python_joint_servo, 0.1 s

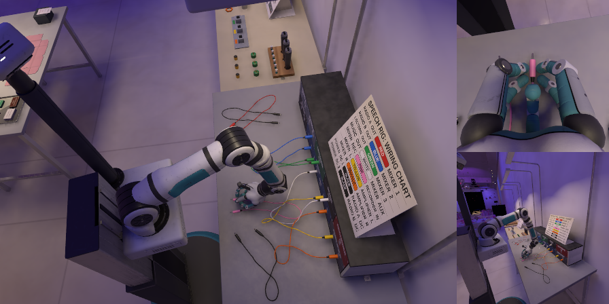R joints -9 70 94 23 57 -27, 391 134 865, -63 23 -74, 76 35 -54, 25, tips 0 -24 147, 23 -8 147, 11 11 146, 12 -17 93, -14 -7 146. Torso joints 876. Base. Camera 360 -472 2225, 2 54 -84, 96 -23 -13
arm.servo_j([-0.155, 1.214, 1.648, 0.398, 0.986, -0.471])
arm.gripper.move(0.025)
arm.move_thumb(0.000, -0.024, 0.147)
arm.move_index(0.023, -0.008, 0.147)
arm.move_middle(0.011, 0.011, 0.146)
arm.move_ring(0.012, -0.017, 0.093)
arm.move_little(-0.014, -0.007, 0.146)
torso.move(0.876)
base.move(0.000, 0.000, 0.000)

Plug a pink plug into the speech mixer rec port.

arm.servo_j([-0.156, 1.217, 1.648, 0.398, 0.981, -0.471])
arm.gripper.move(0.027)
arm.move_thumb(0.000, -0.025, 0.147)
arm.move_middle(0.006, 0.019, 0.148)
arm.move_little(-0.021, 0.000, 0.148)
